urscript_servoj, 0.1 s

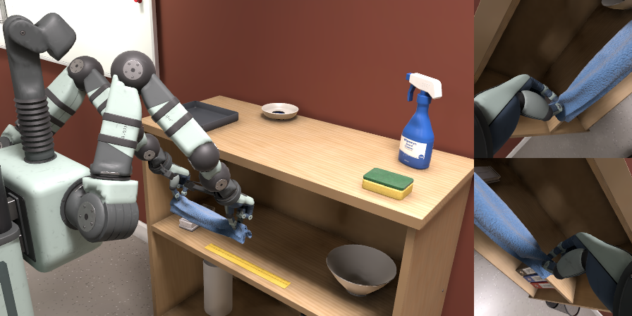R joints 160 -11 -41 142 -39 7 -23, 393 -290 732, 0 1 -100, 100 0 0, 0, tips 14 32 103, 15 46 104, 6 38 53, -8 36 47. L joints 137 -9 73 113 70 -2 30, 400 -69 733, 0 0 -100, -100 0 0, 0, tips 13 -32 103, 14 -45 104, 6 -38 53, -8 -36 47. Torso joints 438. Camera -395 -964 1361, 70 60 -39, 65 -76 1
servoj([2.7941, -0.1970, -0.7126, 2.4829, -0.6892, 0.1173, -0.3949]) # right
rq_move(255) # right
set_thumb([0.014, 0.032, 0.103]) # right
set_index([0.015, 0.046, 0.104]) # right
set_middle([0.006, 0.038, 0.053]) # right
set_ring([-0.008, 0.036, 0.047]) # right
servoj([2.3860, -0.1503, 1.2825, 1.9720, 1.2174, -0.0318, 0.5293]) # left
rq_move(255) # left
set_thumb([0.013, -0.032, 0.103]) # left
set_index([0.014, -0.045, 0.104]) # left
set_middle([0.006, -0.038, 0.053]) # left
set_ring([-0.008, -0.036, 0.047]) # left
set_torso([0.438])

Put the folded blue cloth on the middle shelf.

servoj([2.8043, -0.2025, -0.7159, 2.4805, -0.6894, 0.1033, -0.3903]) # right
set_thumb([0.014, 0.044, 0.099]) # right
set_index([0.016, 0.035, 0.099]) # right
servoj([2.3911, -0.1466, 1.2894, 1.9685, 1.2216, -0.0403, 0.5236]) # left
rq_move(254) # left
set_thumb([0.014, -0.045, 0.098]) # left
set_index([0.016, -0.034, 0.099]) # left
set_torso([0.414])
